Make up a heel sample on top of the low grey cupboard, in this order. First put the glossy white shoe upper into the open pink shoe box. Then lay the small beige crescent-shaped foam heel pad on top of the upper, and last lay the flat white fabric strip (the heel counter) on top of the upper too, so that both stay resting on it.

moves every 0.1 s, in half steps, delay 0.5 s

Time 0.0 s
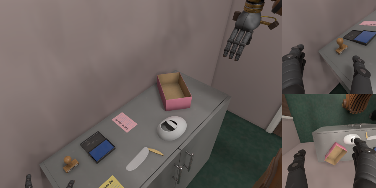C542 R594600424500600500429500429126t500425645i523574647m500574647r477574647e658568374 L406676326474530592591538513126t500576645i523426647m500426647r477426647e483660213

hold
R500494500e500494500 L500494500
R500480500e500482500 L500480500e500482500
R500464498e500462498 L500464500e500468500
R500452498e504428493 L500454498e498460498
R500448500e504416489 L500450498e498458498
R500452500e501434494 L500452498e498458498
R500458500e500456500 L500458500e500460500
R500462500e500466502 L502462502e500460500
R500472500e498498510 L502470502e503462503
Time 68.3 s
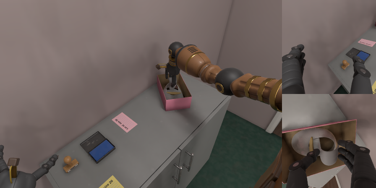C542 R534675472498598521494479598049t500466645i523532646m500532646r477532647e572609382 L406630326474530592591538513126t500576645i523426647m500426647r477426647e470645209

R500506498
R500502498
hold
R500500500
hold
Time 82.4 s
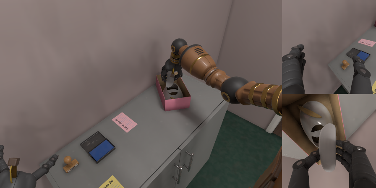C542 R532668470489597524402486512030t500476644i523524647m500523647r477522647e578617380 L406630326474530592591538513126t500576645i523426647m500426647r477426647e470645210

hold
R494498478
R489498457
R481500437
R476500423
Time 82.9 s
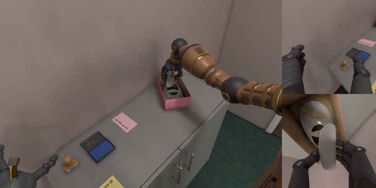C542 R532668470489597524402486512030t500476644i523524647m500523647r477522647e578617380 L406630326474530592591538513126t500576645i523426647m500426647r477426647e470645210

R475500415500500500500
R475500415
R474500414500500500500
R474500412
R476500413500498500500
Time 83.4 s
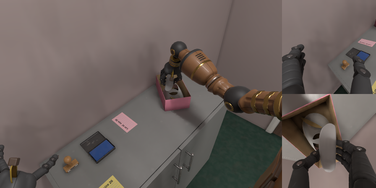C542 R529668459489596524402486512030t500476644i523524647m500523647r477522647e581624375 L406630326474530592591538513126t500576645i523426647m500426647r477426647e470645210

R475500415
R475502415
R475508417498500498500
R477524427495498497500
R482538441491498496500
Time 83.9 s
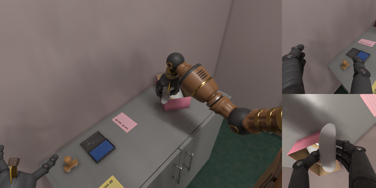C542 R522668435489596525402486511030t500476644i523524647m500523647r477522647e583638361 L406630326474530592591538513126t500576645i523426647m500426647r477426647e470645210

R487552458487498495500
R490564471485496493500
R494564480485496493500
R495558487487498495500
R498544491492500498500 L500498498
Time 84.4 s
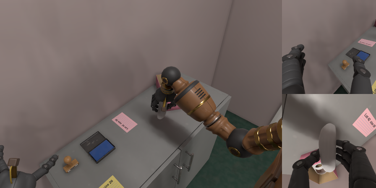C542 R516671413490597523401487510030t500476644i523524647m500523647r477522647e578647345 L406630326474530592591538513126t500576645i523426647m500426647r477426647e470645210

R499532494496500499500
R498528498498498500500
R498524500
R500514500t500497501i500503500m500503500r500503500
Rt500490501i500509500m500509500r500510500
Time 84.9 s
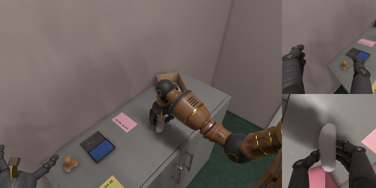C542 R514688406495599510401494509030t500476644i523524647m500523647r477522647e575648340 L406630326474530592591538513126t500576645i523426647m500426647r477426647e470645210

Rt500486500i500512500m500513500r500514500 L502498498
Rt500487500m500511500 L502498500
Rt500492500
hold
hold
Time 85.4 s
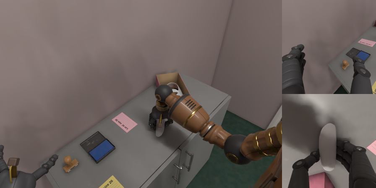C542 R513694406496599509401495509032t500475645i523526647m500524647r477524647e575648339 L406630326474530592591538513126t500576645i523426647m500426647r477426647e470645210

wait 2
R500500500
R500496500
R500478500500502500500
R502460502502506502500t500504500i500496500m500496500r500496500
R504454509503514507500t500512500i500488500m500488500r500488500
R509460514502524509500t500512500i500488500m500488500r500488500
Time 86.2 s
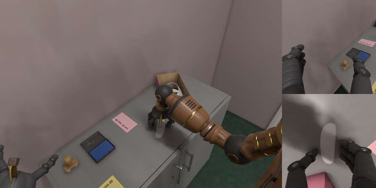C542 R514694406496599509401495509057t500462645i523536647m500536647r477536647e575648339 L406630326474530592591538513126t500576645i523426647m500426647r477426647e470645210

R510464521502532511500t500512500i500488500m500488500r500488500
R510468521502534511500t500504499i500498500m500498500r500498500
R512468521504534511500t500513496i500494498m500494498r500494498
R512468521504534511500t500503499i500498499m500498499r500499499
R512468521504534511500t500511497i500493499m500493499r500494499
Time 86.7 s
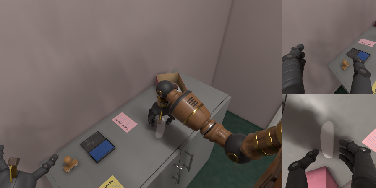C542 R514687407494599510401492514051t500465645i523533647m500533647r477533647e576648341 L406630326474530592591538513126t500576645i523426647m500426647r477426647e470645210

R510470521503534513500t500499502i500499501m500499501r500499501
R512474521504534511500t500504499i500498500m500498500r500498500
R509474523502534511500t500512496i500494498m500494498r500493498
R511476525502534511500t500498501i500501500m500501500r500500501
R511480525502536509500t500495502i500502501m500502501r500502501
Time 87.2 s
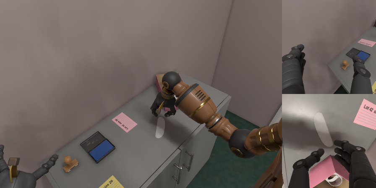C542 R517678413488598516412482544025t500479643i523521646m500521646r477521646e581647345 L406630326474530592591538513126t500576645i523426647m500426647r477426647e470645210

R511484523500536508500
R513486525500534508500
R513488525500534508500
R513490525500536508500
R513492527500536508500
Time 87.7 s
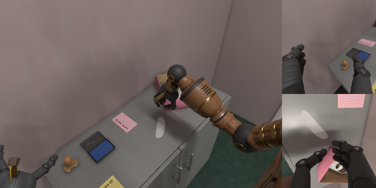C542 R520670419484596524434472570012t500487642i523516645m500516645r477516645e585646349 L406630326474530592591538513126t500576645i523426647m500426647r477426647e470645210

R513494527498534508500
R513498527496534507500
R512500529496536507500
R512502529498536508500
R512500529498534508500
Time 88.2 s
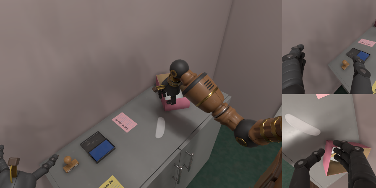C542 R523667426485595529464468588023t500479645i523520646m500520646r477520647e587644353 L406630326474530592591538513126t500576645i523426647m500426647r477426647e470645210

R514502530496534507500
R514502530496536507500
R514502530497536505500
R514502530497536505500
R512504529496534507500
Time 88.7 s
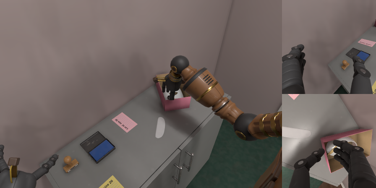C542 R526666435489594531499469595023t500479645i523520646m500520646r477520647e588641358 L406630326474530592591538513126t500576645i523426647m500426647r477426647e470645210

R512502529496534507500
R513502527497532505500
R511502525497530505500
R511502517499522506500
R508498510499514504500 L500498498
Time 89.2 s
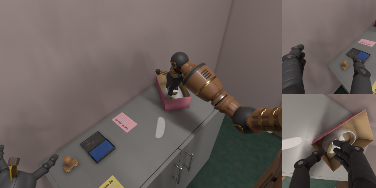C542 R530667443493595531533473590023t500479645i523520646m500520646r477520647e587638363 L406630326474530592591538513126t500576645i523426647m500426647r477426647e470645210

R505500505500508500500 L500500502
hold
R500500500500500500500
hold
R502502500t500502500i500498500m500498500r500497500 L502498498
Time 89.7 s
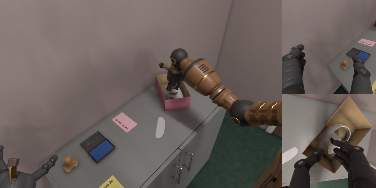C542 R533668450496596529559479578023t500479645i523520646m500520646r477520647e586634367 L406630326474530592591538513126t500576645i523426647m500426647r477426647e470645210

R502520500499500494500t500504499r500498500 L502498498
R498540500498500489500t500502500r500498500 L500500498
R496550499499500485500t500506498i500497499m500497499r500497499 L498500498
R500552500499500485500t500499500i500500501m500500501r500500501
R500542500498500489500t500499501i500500501m500500501r500500501
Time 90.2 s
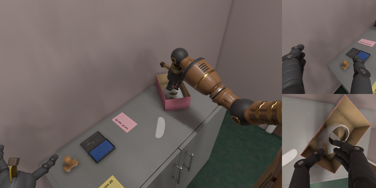C542 R534668451497596529562479576023t500479645i523520646m500520646r477520647e586633368 L406630326474530592591538513126t500576645i523426647m500426647r477426647e470645210

R500532498500500492500i500501500
R501524496
R501518496m500500499r500500499 L502498498
R497518497
R495520497 L498500500
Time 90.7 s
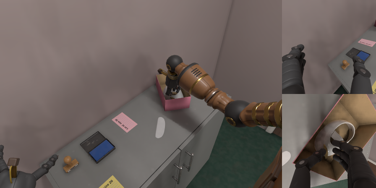C542 R533679451506596528559474576016t500483644i523517646m500517646r477517646e580633366 L406630326474530592591538513126t500576645i523426647m500426647r477426647e470645210

R497512497
hold
hold
hold
L500500500
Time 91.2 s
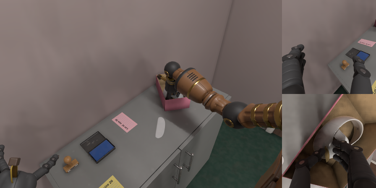C542 R534686451510596527558472576019t500481645i523518646m500518647r477518647e578634365 L406630326474530592591538513126t500576645i523426647m500426647r477426647e470645210

hold
hold
R504500499
R507500497t500505500i500496500m500496500r500496500
hold
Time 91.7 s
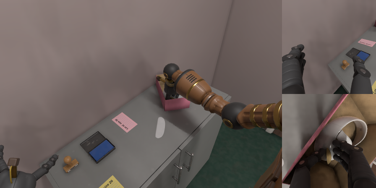C542 R533688450510596528558472576019t500481645i523518646m500518646r477518646e577634364 L406630326474530592591538513126t500576645i523426647m500426647r477426647e470645210

Rt500505500i500496500m500496500r500496500
Rt500504500i500495500m500496500r500496500
Rt500503499i500499500m500499500r500499500 L502498498
R500498500t500504499i500498500m500499500r500499500
R502500500m500499500r500499500
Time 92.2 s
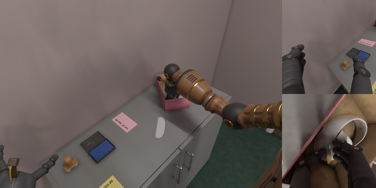C542 R534688450510596527558472576018t500481645i523517646m500517646r477517646e578634364 L406630326474530592591538513126t500576645i523426647m500426647r477426647e470645210

Rt500503499
hold
Rt500502499i500499499m500498499
R500500500
Rr500499500
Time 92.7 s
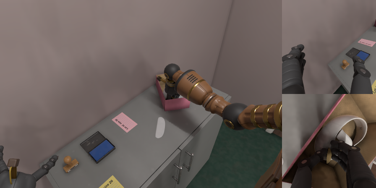C542 R534688450510596528558472576009t500487645i523513646m500513646r477513646e578634364 L406630325474530592591538513126t500576645i523426647m500426647r477426647e470645210

L500500500
R498498500
R498494500
R500486500 L500498498
R501480504
